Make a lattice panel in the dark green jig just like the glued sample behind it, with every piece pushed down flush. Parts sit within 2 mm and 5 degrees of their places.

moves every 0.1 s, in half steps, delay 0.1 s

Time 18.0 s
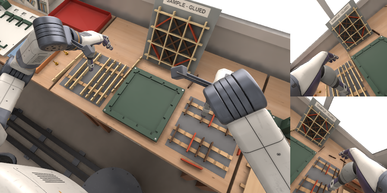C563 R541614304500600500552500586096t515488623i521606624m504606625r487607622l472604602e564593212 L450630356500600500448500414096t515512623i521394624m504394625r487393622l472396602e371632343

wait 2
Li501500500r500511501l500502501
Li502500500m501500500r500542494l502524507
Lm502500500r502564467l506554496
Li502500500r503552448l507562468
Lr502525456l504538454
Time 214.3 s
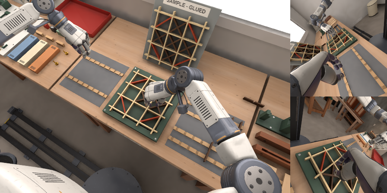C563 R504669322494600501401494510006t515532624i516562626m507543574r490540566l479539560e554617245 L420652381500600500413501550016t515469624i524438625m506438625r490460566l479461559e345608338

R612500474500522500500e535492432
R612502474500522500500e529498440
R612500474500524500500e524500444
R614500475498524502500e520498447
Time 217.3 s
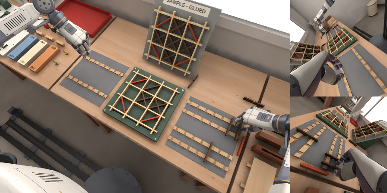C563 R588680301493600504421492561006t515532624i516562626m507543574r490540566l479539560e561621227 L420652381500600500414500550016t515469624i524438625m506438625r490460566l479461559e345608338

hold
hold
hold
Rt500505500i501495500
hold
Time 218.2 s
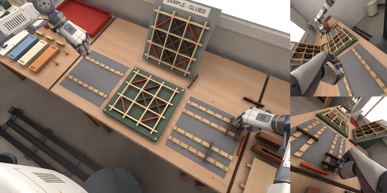C563 R588681301493600504421492561000t515537625i516555627m507543574r490540566l479539560e561621227 L420652381500600500414500550016t515469624i524438625m506438625r490460566l479461559e345608338

Rt500505498i501493497m500500499r500500499l500500499
Rt501510496i501491496m500500497r500500497l500500497
Rt501514495i501492496l501500497
Rm500500497r500500497
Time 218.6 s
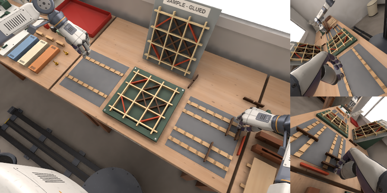C563 R588681301493600504421492561000t515536625i517551625m507543572r490540563l479539557e561621227 L420652381500600500413500550016t515469624i524438625m506438625r490460566l479461559e345608338

Rt501512496i501493497m500500497r500500497l501501498
Ri501493497m500500497l501500498
Rt502512496i501493497m500500497r500500497l500500498
Ri501493497m500500497r500500497l500500498
Ri501495498l501499499
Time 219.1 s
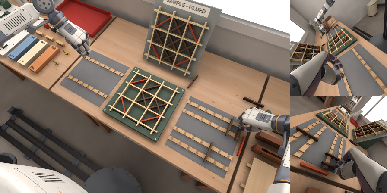C563 R588681301493600504421492561000t515536625i517551625m507543568r491540560l479540554e561621227 L420652381500600500414500550016t515469624i524438625m506438625r490460566l479461559e345608338

hold
hold
Rl501499501
hold
Ri501495498
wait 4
R500496500
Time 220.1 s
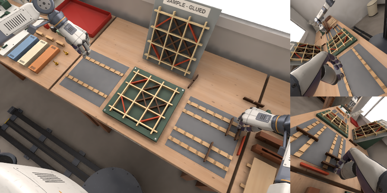C563 R588681301493600504421492561000t515536624i517552626m507543566r491540559l480538554e561621227 L420652381500600500414500550016t515469624i524438625m506438625r490460566l479461559e345608338

R500490500
R500476500
R496462502500502500500
R479448510500510498500e513470465
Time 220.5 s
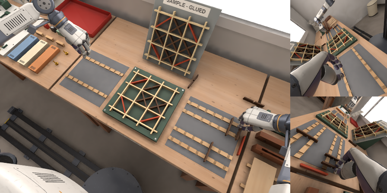C563 R588677301493600504421492561000t515536624i517552626m507543566r491540559l480538554e562620226 L420652381500600500414500550016t515469624i524438625m506438625r490460566l479461559e345608338

R458442521500522498500e518466449
R436458529498538498500e517468433
R423478534498554498500
R419494538498564498500
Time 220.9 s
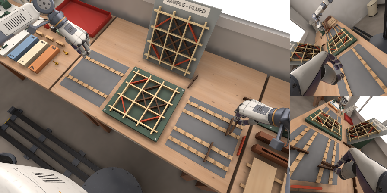C563 R577669306496600503437495578000t515536624i517552626m507543566r491540559l480538554e565614215 L420652381500600500414500550016t515469624i524438625m506438625r490460566l479461559e345608338

R421498540498564498500
R421500538498564500500
R421498538498562500500
R423500536498562500500e499464516
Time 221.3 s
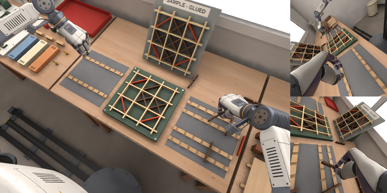C563 R562668314499600502476498597000t515536624i517552626m507543566r491540559l480538554e565609210 L420652381500600500413500550016t515469624i524438625m506438625r490460566l479461559e345608338

R425500536498560500500e495466534
R425500536498560500500
R425500538496562500500e489504563
R423496542496566500500e484506577
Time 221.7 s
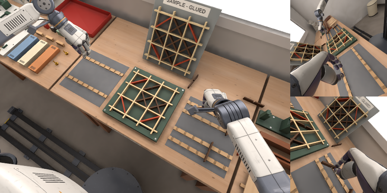C563 R547668321500600500515500599000t515536624i517552626m507543566r491540559l480538554e564605218 L420652381500600500413500550016t515469624i524438625m506438625r490460566l479461559e345608338

R423500540498568502500
R423500540498566500500
R423500540498566502500
R423500540496564502500
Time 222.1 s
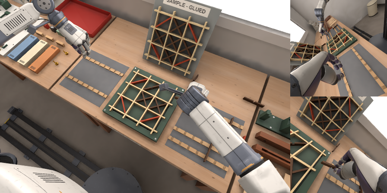C563 R532668330498600499557502582000t515536624i517552626m507543566r491540559l480538554e559606237 L420652381500600500414500550016t515469624i524438625m506438625r490460566l479461559e345608338

R423500538496564502500e435498613
R423500538496564502500e427498609
R423500538498564502500e420496602
R423500536498562504500e415498594
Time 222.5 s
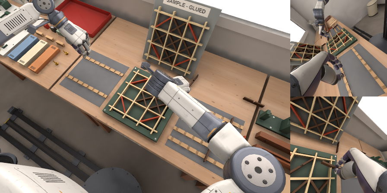C563 R517668338496600498586504550000t515536624i517552626m507543566r491540559l480538554e546606259 L420652381500600500414500550016t515469624i524438625m506438625r490460566l479461559e345607338

R427502535498560504500e411506585
R431506533498550502500e416512570
R437510531498536502500e423514558
R450520522500522502500
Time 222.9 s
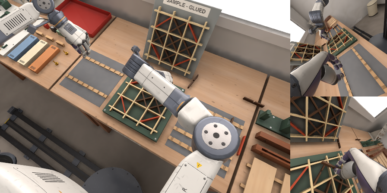C563 R503669344494600499598507518000t515536624i517552626m507543566r491540559l480538554e530608273 L420652381500600500414500550016t515469624i524438625m506438625r490460566l479461559e345608338

R467520516
R483520509500504500500
R494514504
hold
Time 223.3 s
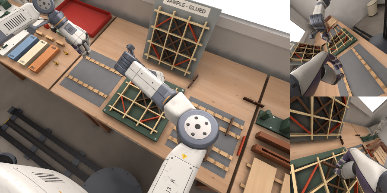C563 R499673347493600499599507513000t515536624i517552626m507543566r491540559l480538554e525610277 L420652381500600500414500550016t515469624i524438625m506438625r490460566l479461559e345608338

hold
hold
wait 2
R500500500502500494500
R498500500503500488500
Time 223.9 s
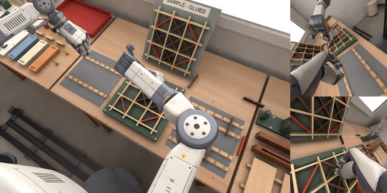C563 R499673347494600499599506513000t515536624i517552626m507543566r491540559l480538554e524611277 L420652381500600500414500550016t515469624i524438625m506438625r490460566l479461559e345608338

R498498498503502484500
R498498498503502484500
R498498500503502488500
R498500500
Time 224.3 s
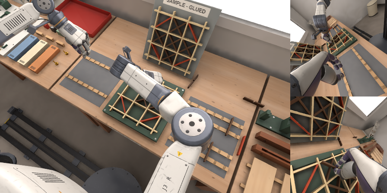C563 R499673347504600501599496512000t515536624i517552626m507543566r491540559l480538554e522610278 L420652381500600500414500550016t515469624i524438625m506438625r490460566l479461559e345608338

hold
hold
hold
R502502500492500497500
R500502502486500495500
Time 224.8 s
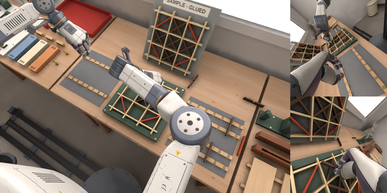C563 R499673346505600500599495512000t515536624i517552626m507543566r491540559l480538554e521610279 L420652381500600500414500550016t515469624i524438625m506438625r490460566l479461559e345608338

R498504502488500497500
R498504500
R502506498
R502506500
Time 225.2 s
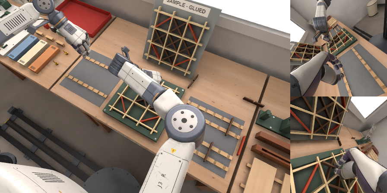C563 R499674346506600495599494512000t515536624i517552626m507543566r491540559l480538554e519611280 L419652381500600500414500550016t515469624i524438625m506438625r490460566l479461559e345608338

R500506502
R498504504
R498506504
R500508502
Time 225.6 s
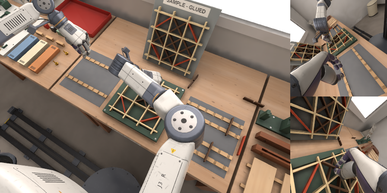C563 R499675347506600495599494512000t515536624i517552626m507543566r491540559l480538554e518611280 L420652381500600500414500550016t515469624i524438625m506438625r490460566l479461559e345608338

R500508498504500500500
R500508496506500500500
R500504496506500502500
hold
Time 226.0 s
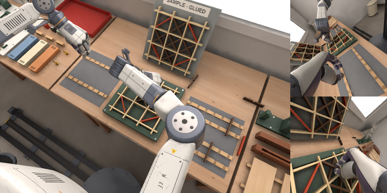C563 R499676347506600498599494512000t515536624i517552626m507543566r491540559l480538554e519612280 L420652381500600500414500550016t515469624i524438625m506438625r490460566l479461559e345608338

hold
R500500500
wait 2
R500504500502500500500
R500506500504500500500
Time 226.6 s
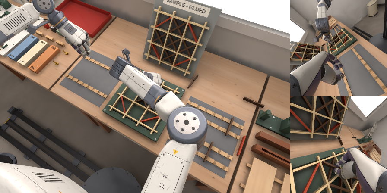C563 R499676347505600498599495512000t515536624i517552626m507543566r491540559l480538554e520612279 L420652381500600500414500550016t515469624i524438625m506438625r490460566l479461559e345608338

R500508498504500500500
R500506498504500500500
R500508498
R502510500
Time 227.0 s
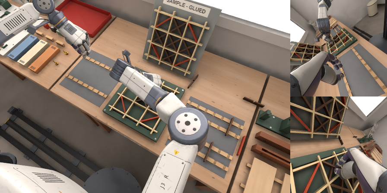C563 R499678346505600501599495512000t515536624i517552626m507543566r491540559l480538554e521613279 L420652381500600500414500550016t515469624i524438625m506438625r490460566l479461559e345608338

R502508500
hold
hold
hold
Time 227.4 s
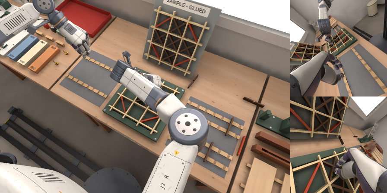C563 R499679346505600501599495512000t515536624i517552626m507543566r491540559l480538554e521614279 L420652381500600500414500550016t515469624i524438625m506438625r490460566l479461559e345608338

hold
Rt501506498i501496499l499500500
Rt501500500i500501500l500500501
Rt500498500i500502501l501500500
Rt500496500i499504501l501500500
Rt500493500i498513501m500500502r500500502l500500501
Ri498511500m500500505l500500503
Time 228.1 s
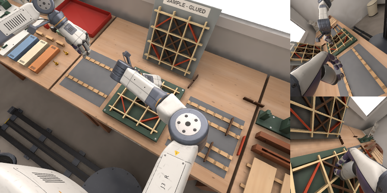C563 R499679346505600501599495512004t515532625i516557627m507543566r491540559l479538554e521614279 L420652381500600500414500550016t515469624i524438625m506438625r490460566l479461559e345608338

Rt500499500m500500506r499501504
Rt500503500m500500505r499500504
R500500500i500500498r500500504l500500501
Rm499500502r500500502l500500501
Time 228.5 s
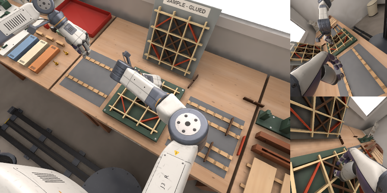C563 R499679346505600501599495512007t515531625i516562626m507543573r490540563l479538557e521614279 L419652381500600500414500550016t515469624i524438625m506438625r490460566l479461559e345608338

R500498500r500500502e498492502
R500494500r500500502l500501501
R502482500i500500501
R506468500l500501501
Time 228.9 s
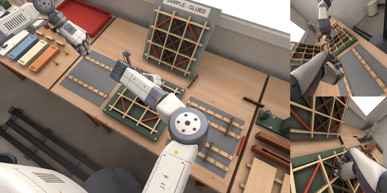C563 R499677346505600501599495512006t515532625i516561625m506543574r490540566l479539558e521612279 L420652381500600500414500550016t515469624i524438625m506438625r490460566l479461559e345608338

R524458506504512502500
R551460510512530503500
R579468516518546501500
R593484519520556500500
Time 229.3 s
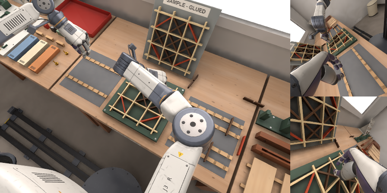C563 R508670348505600507600496495006t515532625i516561626m506543574r490540566l479539559e524610277 L420652381500600500414500550016t515469624i524438625m506438625r490460566l479461559e345608338

R599496522520560498500e500506500
R599502522521562494500e487508507
R597502521521560492500
R593504519519558491500
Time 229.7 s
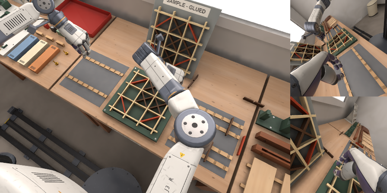C563 R528669352513598517589496454006t515532625i516561626m506543574r490540566l479539559e522611278 L420652381500600500414500550016t515469624i524438625m506438625r490460566l479461559e345607338

R585510519517552491500
R571518517513544491500
R549526512509532491500
R527528508507518492500
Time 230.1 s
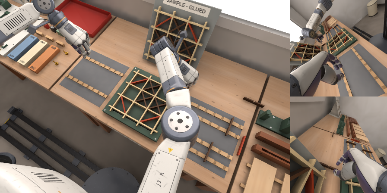C563 R543672355524595520570497429006t515532625i516561626m506543574r490540566l479539559e512616282 L420652381500600500414500550016t515469624i524438625m506438625r490460566l479461559e345607338

R510528503504508496500
R504518502
R500512500
hold
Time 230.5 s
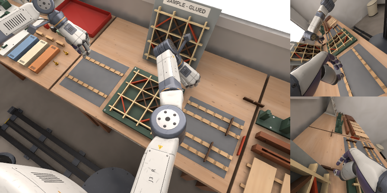C563 R544676356526594520568497427006t515532625i516561626m506543574r490540566l479539559e508619284 L420652381500600500414500550016t515469624i524438625m506438625r490460566l479461559e345607338

hold
hold
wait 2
R500510500
R498520500498502500500
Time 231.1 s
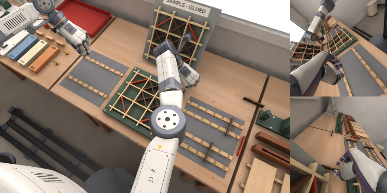C563 R544677356527594521568497427006t515532625i516561626m506543574r490540566l479539559e508619284 L420652381500600500414500550016t515469624i524438625m506438625r490460566l479461559e345607338

R498526500
R498522500
R500516500
R500510500
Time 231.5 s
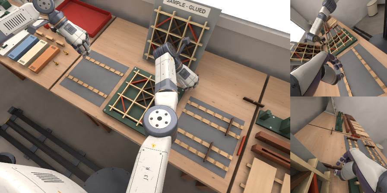C563 R544681356527594519567496426006t515532625i516561626m506543574r490540566l479539559e503622285 L419652381500600500414500550016t515469624i524438625m506438625r490460566l479461559e345607338

hold
hold
R500500500
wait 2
Rt499506500i500494500
hold
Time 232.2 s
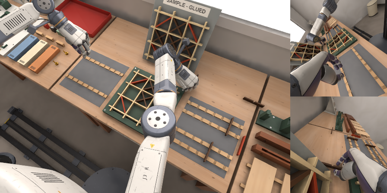C563 R544682356527594519567496426005t515532625i516561626m506543574r490540566l479539559e502623285 L420652381500600500414500550016t515469624i524438625m506438625r490460566l479461559e345607338

Rt500506500i501494500
Rt500506500i501493500
Rt501502499i501496499
Rt501506498i501493498m500500499r500500499
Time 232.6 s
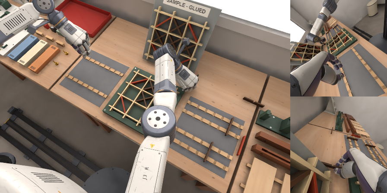C563 R544682356527594519567496426000t515537625i516555626m506543574r490540566l479539559e502623285 L420652381500600500414500550016t515469624i524438625m506438625r490460566l479461559e345607338

Rt501511496i501490496m501500497r500500497l500500497
Rt501512496i501489496l501500497
Rt501513496i502489496m500500497r500500497
Rm500500497r500500498
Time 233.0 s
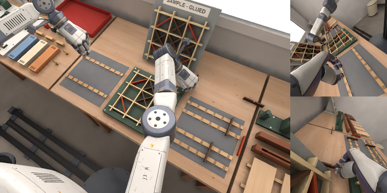C563 R544682356527594519567496426000t515538625i516554626m507543571r490540563l479539557e502623285 L420652381500600500414500550016t515469624i524438625m506438625r490460566l479461559e345607338

Rl501499499
Rl501499499
Rl501499499
Rl501500499
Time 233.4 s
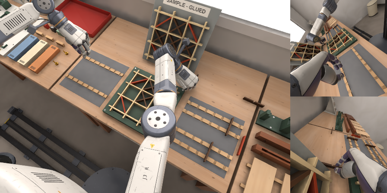C563 R544682356527594519567496426000t515539625i517554626m506543569r491540562l480538555e502623285 L420652381500600500414500550016t515469624i524438625m506438625r490460566l479461559e345607338

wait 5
R500496500
R500490500
R500474500
R500462498500498500500
R503454490500490500500
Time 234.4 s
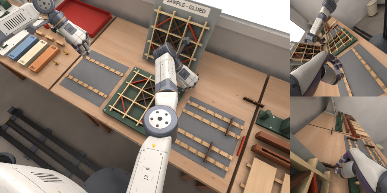C563 R544679356527594520567496426000t515539625i517554626m506543569r491540562l480538555e507620284 L420652381500600500414500550016t515469624i524438625m506438625r490460566l479461559e345607338

R504454480500480500500
R504454474500476500500
R500466468500466502500
R495480460500456502500e601472438
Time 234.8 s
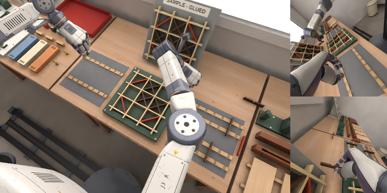C563 R544670352525594523576496436000t515539625i517554626m506543569r491540562l480538555e526614275 L420652381500600500414500550016t515469624i524438625m506438625r490460566l479461559e345607338

R485492455500446500500e598474429
R465498459500440500500e577478438
R448500470498436502500
R439500483498436502500
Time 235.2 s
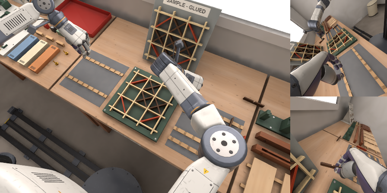C563 R539668344515594531595496468000t515539625i517554626m506543569r491540562l480538555e542610263 L420652381500600500414500550016t515469624i524438625m506438625r490460566l479461559e345607338

R436500491498436500500
R436502497500434500500
R438502499500434500500
R440500499500434500500
